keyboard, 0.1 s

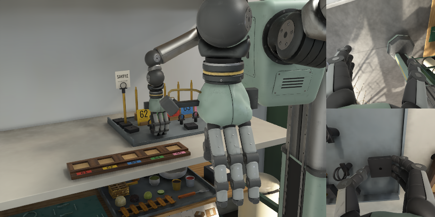R -40 490 1425, 0 100 -1, 40 -1 -91, 47, tips 0 -33 145, 23 32 147, 0 32 147, -23 32 147. L 86 243 495, 0 100 0, -14 0 99, 126, tips 0 76 145, 23 -74 147, 0 -74 147, -23 -74 147. Base. Camera 527, -1 27 96, 100 3 0

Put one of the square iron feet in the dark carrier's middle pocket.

R> r4 x15
